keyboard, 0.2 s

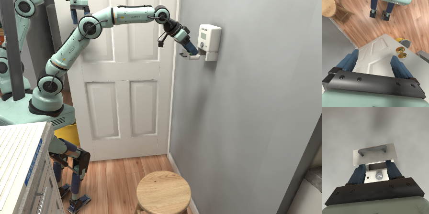R 158 229 1020, 69 70 18, -26 1 96, 57. L -456 158 1314, 0 100 0, -87 0 49, 94. Camera 1368, 2 47 88, 100 -3 0

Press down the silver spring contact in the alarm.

R> r1 x2
